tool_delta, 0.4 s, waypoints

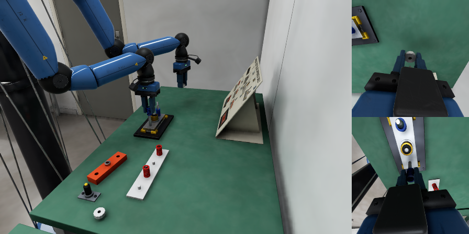R -127 400 845, 0 100 0, 96 0 -28, 22. L 23 381 1111, 0 100 0, 55 0 83, 29. Base. Camera 512, -1 46 89, 100 3 0

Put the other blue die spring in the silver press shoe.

R500500530500500500478 L500501501500500500471 B500500500
